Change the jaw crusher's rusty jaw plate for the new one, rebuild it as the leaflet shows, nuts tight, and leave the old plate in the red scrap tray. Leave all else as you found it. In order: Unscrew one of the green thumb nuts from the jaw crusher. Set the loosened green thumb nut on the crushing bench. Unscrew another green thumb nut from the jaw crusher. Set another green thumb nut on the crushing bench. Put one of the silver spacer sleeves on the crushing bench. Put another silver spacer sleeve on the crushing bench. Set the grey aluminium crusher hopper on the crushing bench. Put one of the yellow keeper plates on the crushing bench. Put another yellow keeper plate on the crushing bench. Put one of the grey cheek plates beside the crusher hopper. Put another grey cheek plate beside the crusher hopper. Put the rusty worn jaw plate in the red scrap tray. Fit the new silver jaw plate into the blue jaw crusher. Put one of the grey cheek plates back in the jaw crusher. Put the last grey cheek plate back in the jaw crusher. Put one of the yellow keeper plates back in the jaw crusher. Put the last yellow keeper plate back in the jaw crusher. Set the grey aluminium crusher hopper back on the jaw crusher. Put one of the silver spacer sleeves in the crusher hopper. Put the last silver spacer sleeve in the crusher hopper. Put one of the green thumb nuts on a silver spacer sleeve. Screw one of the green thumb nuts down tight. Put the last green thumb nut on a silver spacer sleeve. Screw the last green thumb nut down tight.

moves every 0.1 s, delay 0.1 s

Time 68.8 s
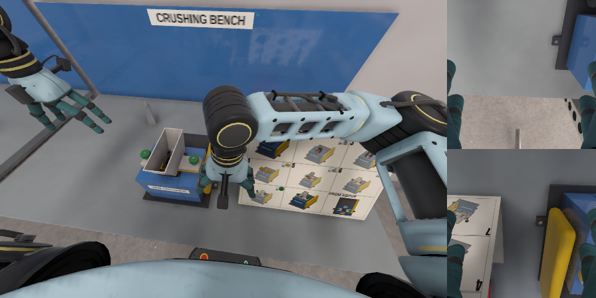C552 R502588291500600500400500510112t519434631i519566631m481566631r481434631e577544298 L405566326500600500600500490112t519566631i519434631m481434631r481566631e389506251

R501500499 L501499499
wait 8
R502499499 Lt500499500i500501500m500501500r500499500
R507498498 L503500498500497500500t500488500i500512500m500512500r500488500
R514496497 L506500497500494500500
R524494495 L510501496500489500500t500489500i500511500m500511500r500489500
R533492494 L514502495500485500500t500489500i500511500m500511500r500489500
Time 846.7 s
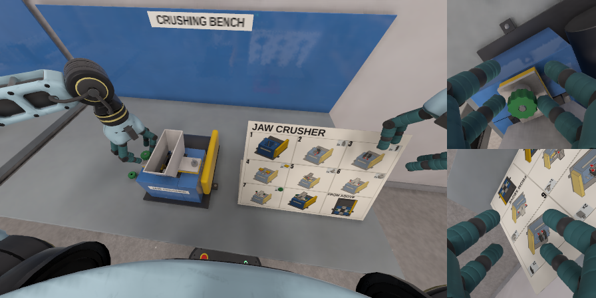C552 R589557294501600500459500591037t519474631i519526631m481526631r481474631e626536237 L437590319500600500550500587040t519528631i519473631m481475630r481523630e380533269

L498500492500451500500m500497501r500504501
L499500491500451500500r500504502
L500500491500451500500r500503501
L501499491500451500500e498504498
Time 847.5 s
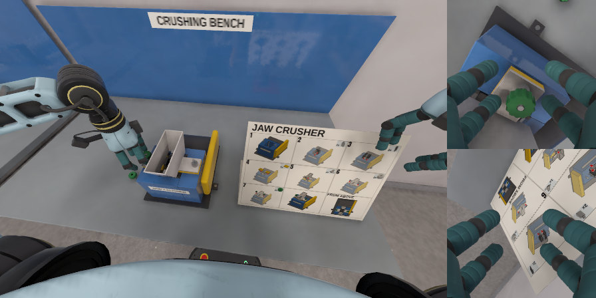C552 R589557294501600500459500591037t519474631i519526631m481526631r481474631e626537237 L438591315500600501449499586041t519528631i519472631m481472631r481528631e378535266

hold
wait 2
Lt500495500i500505500m500504500r500496500
Lt500497499i500504499
Lt500487496i500521494m500520494r500479494
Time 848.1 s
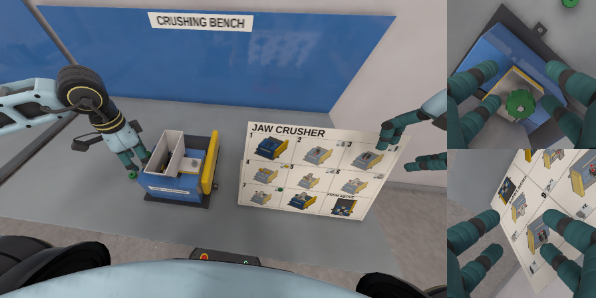C552 R589557294501600500459500591037t519474631i519526631m481526631r481474631e626537237 L438591315500600501446499584037t519526631i519474631m481474631r481527631e378535266

Lt500495500i500505500m500504500r500495500
Li500503501m500500501r500500501
Lt500500502i500498502m500497501r500503501
Lt500493498i500511497m500513496r500487496
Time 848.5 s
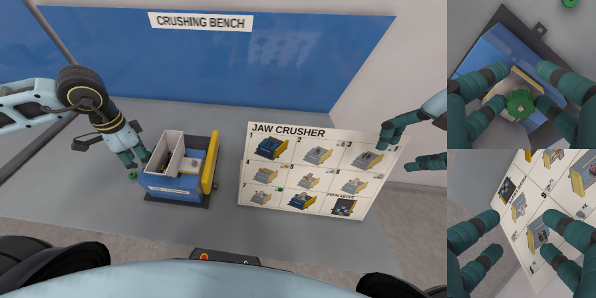C552 R589557294501600500459500591037t519474631i519526631m481526631r481474631e626537237 L438591315500600501446499584022t519520631i519482630m481478631r481522631e378535266

Lt500480491i500530485m500532485r500468485
Lt500471483i500542470m500545470r500454470
L500499499500499500500t500481489i500529479m500541475r500459474
L500499499500501500500t500510505i500484507m500502501r500499501
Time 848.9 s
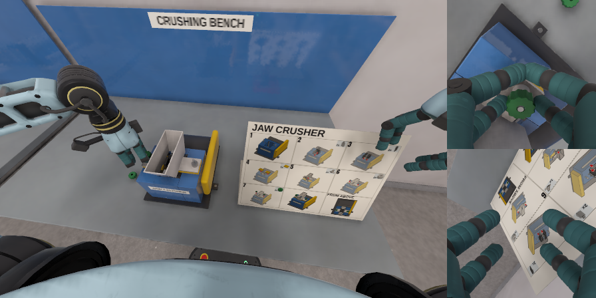C552 R589557294501600500459500591037t519474631i519526631m481526631r481474631e626536237 L438591315500600501446499584000t519508626i519498624m481481630r481518630e378535266

L499499501500514500500i500484507r500499501
L498499504500530500500m500503501
L497500506500542500500r500496500
L497501507500547500500m500505500
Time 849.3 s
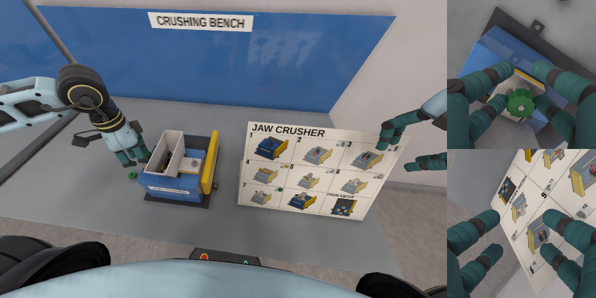C552 R589557294501600500459500591037t519474631i519526631m481526631r481474631e626537237 L437591316500600500470500595018t519518631i519484631m481479632r481520632e378534267

L498501507500548500500m500506499r500495499
L500500507500549500500e503499506
L501500508501549500500m500507498r500495499
L502500507501550500500r500494499
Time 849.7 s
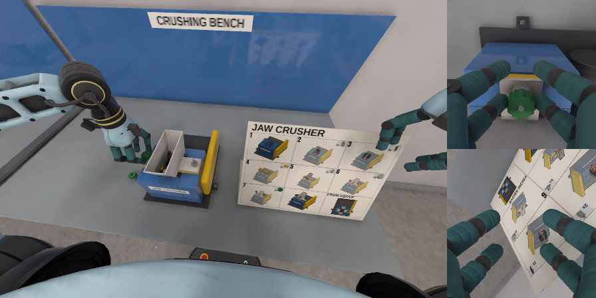C552 R589557294501600500459500591037t519474631i519526631m481526631r481474631e626536237 L437590319500600500526500597019t519518631i519483631m481480632r481520632e379533268

L503500506501549500500m500507498r500494498
L503500506500548500500m500508498r500493498
L502500504500535500500m500508497
Lr500492498
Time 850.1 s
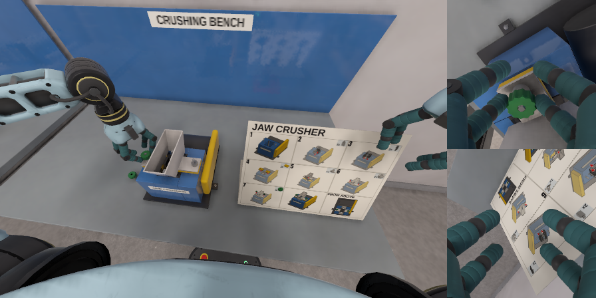C552 R589557294501600500459500591037t519474631i519526631m481526631r481474631e626536237 L438590321500600500571500570019t519518631i519483631m481480632r481520632e381531270

Lm500509497
Lm500509497r500491497
hold
Lm500509497r500490497
L499500498500493500500t500510500i500489500m500498497r500501497
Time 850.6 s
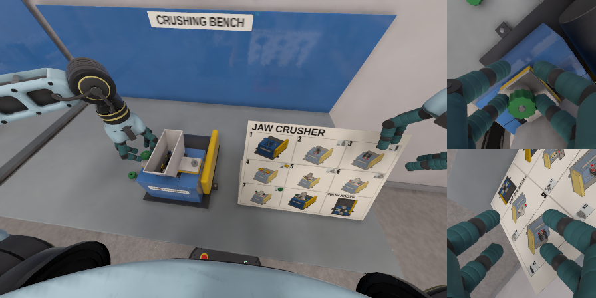C552 R589557294501600500459500591037t519474631i519526631m481526631r481474631e626536237 L438590321501600500575500566019t519518631i519483631m481481632r481520632e381531270

L497500495500478500500m500497497r500503497
L496500493500464500500m500496498r500504498e496506495
L496500492500455500500m500495500r500504499
L497500492500452500500m500494501r500504500
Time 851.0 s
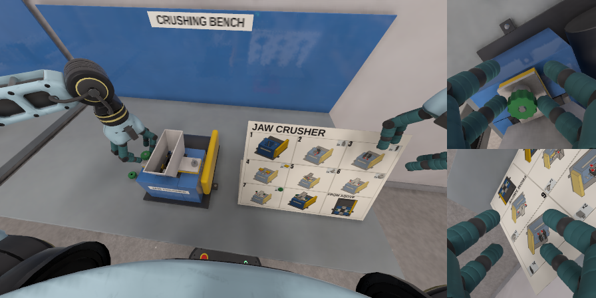C552 R589557294501600500459500591037t519474631i519526631m481526631r481474631e626536237 L437591319501600500550499587039t519528631i519472631m481477629r481524630e380533269

L498500492500451500500m500495502r500504501
L499499492500451500500
L500500491500451500500
L500499491500451500500r500501501e498504497
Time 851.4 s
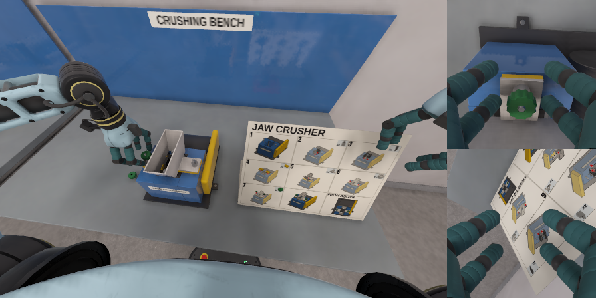C552 R589557294501600500459500591037t519474631i519526631m481526631r481474631e626536237 L437591317500600501495499600040t519528631i519472631m481472631r481528630e379534267

L502500491500451500500
L502499492500458500500
L502500495499473500500
L501499497499487500500
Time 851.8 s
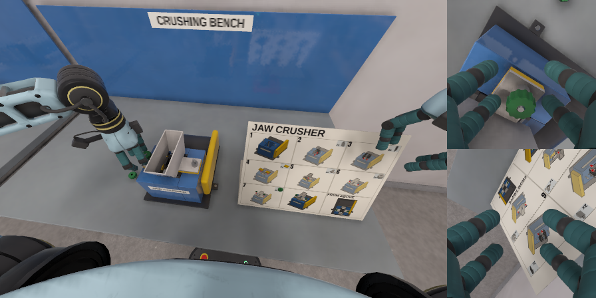C552 R589557294501600500459500591037t519474631i519526631m481526631r481474631e626536237 L438591315500600501449499586040t519528631i519472631m481472631r481528631e378535266

hold
hold
hold
Lt500495500i500505500m500505500r500495500
Lt500488500i500512500m500512500r500488500
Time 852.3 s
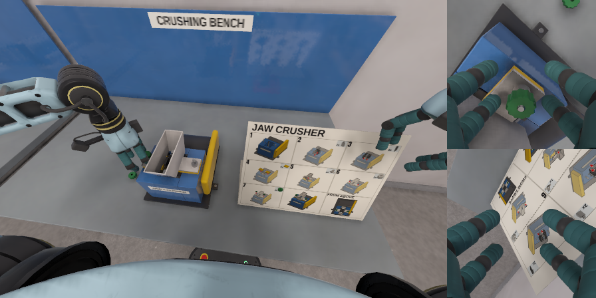C552 R589557294501600500459500591037t519474631i519526631m481526631r481474631e626536237 L438591315500600500446500584039t519527631i519472631m481473631r481528631e378535266

Lt500488500i500512500m500512500r500488500
Lt500496499i500505499m500505499r500495499
Lt500490496i500517493m500519492r500482493
Lt500480489i500532481m500536480r500465480
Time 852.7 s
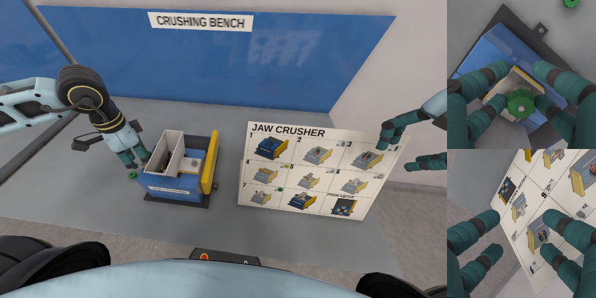C552 R589557294501600500459500591037t519474631i519526631m481526631r481474631e626536237 L438591315500600500446500584016t519516630i519484630m481480631r481520631e378535266

Lt500472483i500541469m500546466r500454467
Lt500480487i500529477
Lt500482489i500525481m500545467
Li500525481r500456468
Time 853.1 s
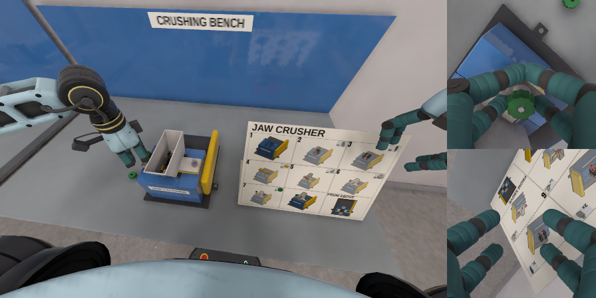C552 R589557294501600500459500591037t519474631i519526631m481526631r481474631e626536237 L438591315500600500446500584000t519507626i519497624m481481631r481518630e378535266

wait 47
L499499500501505500500
L499499501501511500500
L499499501500515500500
L498499501500517500500
L499499501500517500500
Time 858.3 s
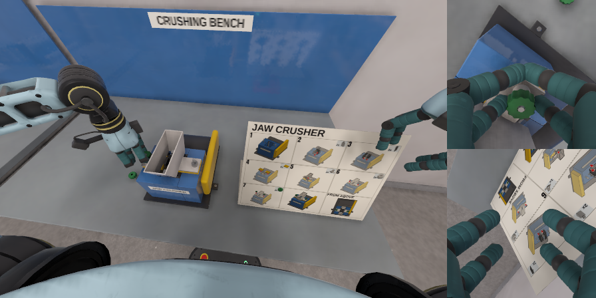C552 R589557294501600500459500591037t519474631i519526631m481526631r481474631e626536237 L437591315500600500456499590000t519507626i519498624m481481631r481518630e378535266

L499499501500518500500
L499499501500518500500
L499500501500518500500
L499500501500517500500
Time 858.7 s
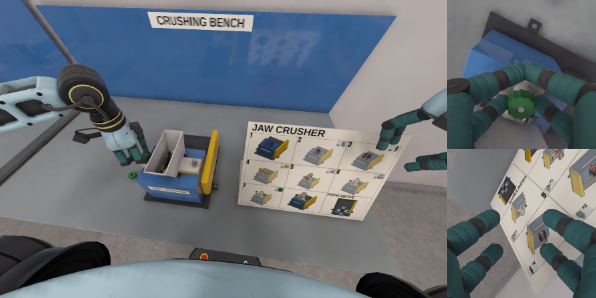C552 R589557294501600500459501591037t519474631i519526631m481526631r481474631e626536237 L437591316500600500476500597000t519507626i519498624m481481630r481518630e379534266

L499500501501517500500
L499500501500518500500
L500500501500518500500
L500500501500518500500e500503502
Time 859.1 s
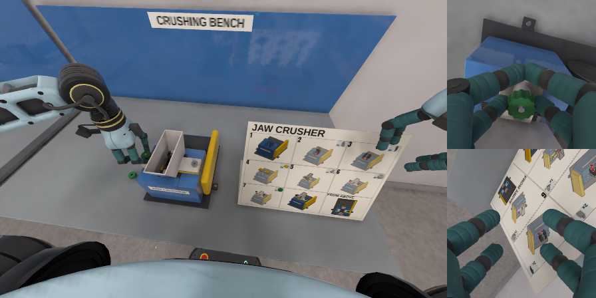C552 R589557294501600500459500591037t519474631i519526631m481526631r481474631e626537237 L437591317500600500495500600000t519507626i519498624m481481630r481518630e379534267

L500499501500518499500
L499499501500517499500
L499499500500517500500
L500499501500518500500
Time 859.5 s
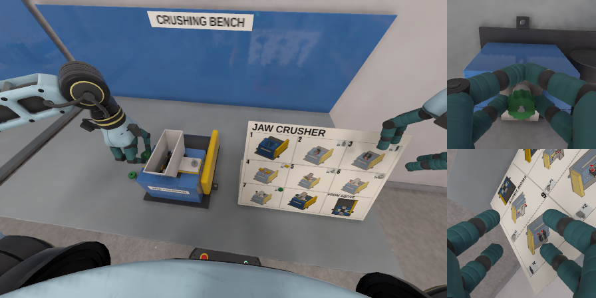C552 R589557294501600500459501591037t519474631i519526631m481526631r481474631e626536237 L437591318501600500516500599000t519507626i519498624m481481630r481519630e379534267

L500500501500518500500
L500499501500518500500
L500499500501518500500
L501499500501518500500
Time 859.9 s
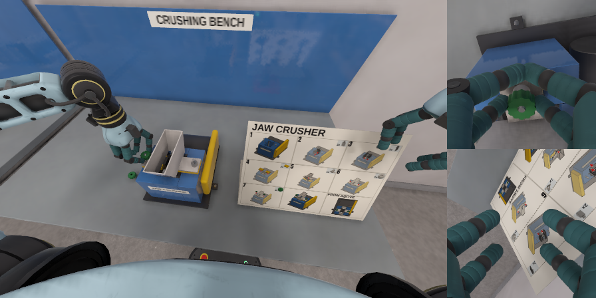C552 R589557294501600500459500591037t519474631i519526631m481526631r481474631e626536237 L437591319500600500535500594000t519507626i519498624m481482630r481519630e379533268

L501499500500518500500
L501499500500518500500
L501499500500518500500
L501499500500518500500
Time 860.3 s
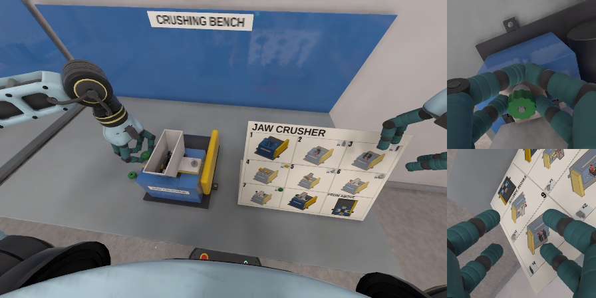C552 R589557294501600500459501591037t519474631i519526631m481526631r481474631e626536237 L437591319500600500554499584000t519507626i519498624m481482630r481519630e380533269

L501500500500518500500
L501500500500517500500
L501499500500517500500
L500499499500513500500
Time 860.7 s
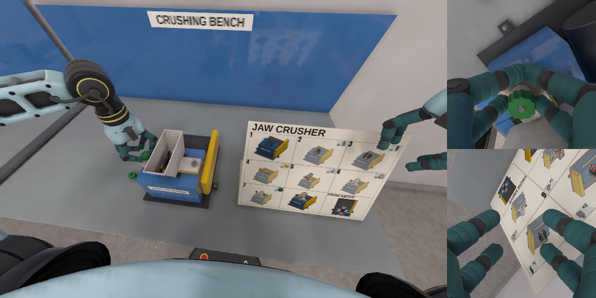C552 R589557294501600500459500591037t519474631i519526631m481526631r481474631e626536237 L438591320500600500570499572000t519507626i519498624m481482630r481519630e380532270

hold
hold
hold
hold
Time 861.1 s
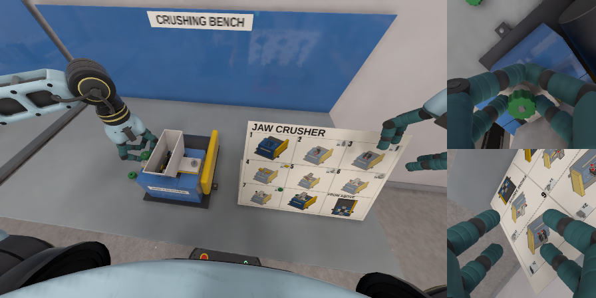C552 R589557294501600500459500591037t519474631i519526631m481526631r481474631e626536237 L438591321500600500576499565000t519507626i519498624m481482630r481519630e380532270

hold
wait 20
L497500496500484500500t500483490i500524482m500543469r500456469
L495500494500468500500t500492496i500513492m500533481r500467481e497505497
L495500492500456500500t500509503i500491504m500509496r500491496
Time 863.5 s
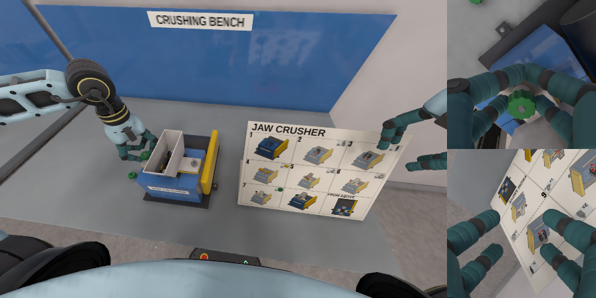C552 R589557294501600500459500591037t519474631i519526631m481526631r481474631e626536237 L438591320500600501566499576000t519507626i519497624m481482630r481519630e380532269

L495500491500452500500t500520505i500476507m500492500r500508500
L497500491500451500500t500519505i500475507m500489501r500509501
L499500492500451500500m500488501r500509501
L501499492500451500500m500494501r500505501
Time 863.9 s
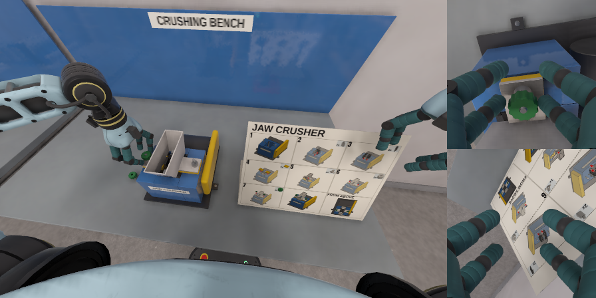C552 R589557294501600500459500591037t519474631i519526631m481526631r481474631e626537237 L437591318500600501515499599035t519526631i519475631m481473631r481527631e379534267

L501500491499451500500t500502500r500502500e498503497
L502499491500451500500m500501500
L502499492500453500500r500499500
L502499495500466500500
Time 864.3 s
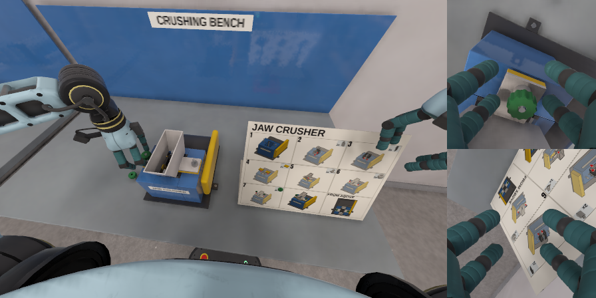C552 R589557294501600500459500591037t519474631i519526631m481526631r481474631e626536237 L437591315500600501460499592040t519528631i519472631m481471631r481529631e378535266

hold
hold
hold
hold
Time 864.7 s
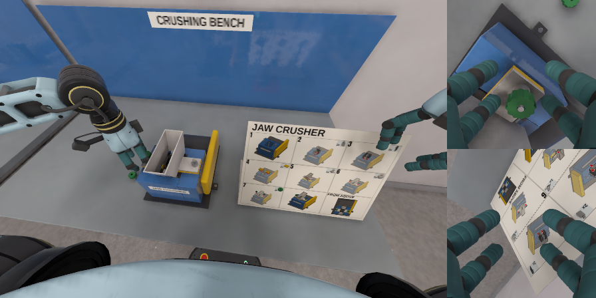C552 R589557294501600500459500591037t519474631i519526631m481526631r481474631e626536237 L438591315499600501446499584040t519528631i519472631m481472631r481528631e378534266

hold
Lt500488500i500512500m500512500r500488500
hold
Lt500488500i500512500m500512500r500488500
Lt500496499i500506498m500507498r500493498
Lt500489494i500519491m500522490r500478490
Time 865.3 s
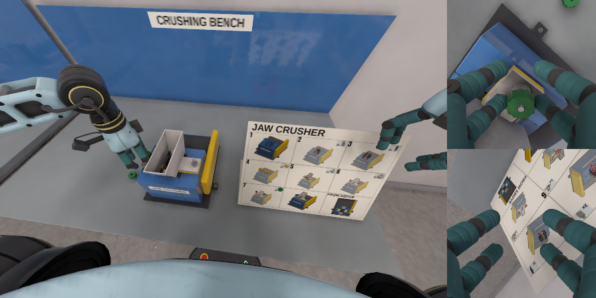C552 R589557294501600500459500591037t519474631i519526631m481526631r481474631e626536237 L438591315499600501446499584017t519516631i519483631m481479632r481520632e378534266

Lt500480488i500531480m500536479r500464478
Lt500480488i500531479m500539476r500461475
Lt500485491i500522484m500540474r500460473
Lt500484490i500524482m500543470r500458470
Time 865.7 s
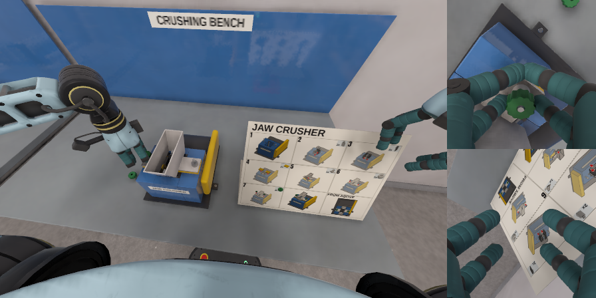C552 R589557294501600500459500591037t519474631i519526631m481526631r481474631e626536237 L438591315499600501446499584000t519507626i519497624m481481631r481518631e379534266

Lt500483489i500525481m500544468r500457468
hold
Li500525480r500456467
Lt500483489i500526480
Lt500482489m500545467
hold
hold
hold
Lt500483489m500544468
hold
Li500525480
hold
Li500526480
Lt500482489m500545467
hold
hold
hold
Lt500483489m500544468
Li500525480
hold
hold
Li500526480m500545467
Lt500482489
hold
hold
hold
Lt500483489m500544468
Li500525480
hold
hold
Li500526480m500545467
Lt500482489
hold
hold
hold
Lt500483489m500544468
Li500525480
hold
hold
Lt500482489i500526480m500545467
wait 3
Lt500483489m500544468
Li500525480
L499499499500503499500
L499499500500509499500
L499499501500515500500t500482489i500526480m500545467
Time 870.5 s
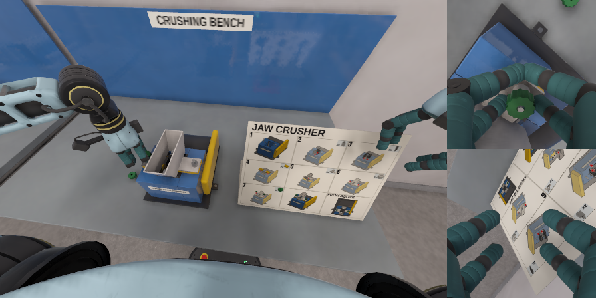C552 R589557294501600500459500591037t519474631i519526631m481526631r481474631e626536237 L438591315500600500449500586000t519507626i519497624m481481631r481518631e378534266

L499499502500519500500
L499499502500520500500
L499499502500521500500
L498499502501521500500t500483489m500544468
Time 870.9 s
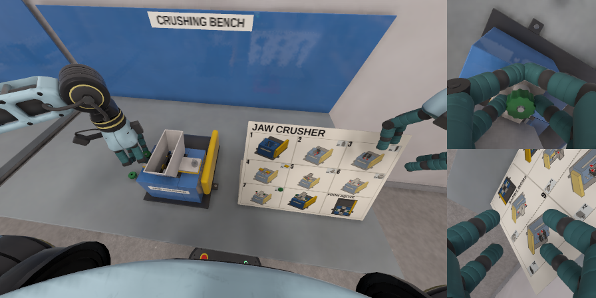C552 R589557294501600500459500591037t519474631i519526631m481526631r481474631e626536237 L437591316500600500469500595000t519507626i519497624m481481631r481518631e379534267

L498499503501521500500i500525480
L499499503501520500500
L499499503500520500500
L499499502500520500500t500482489i500526480m500545467e501501503
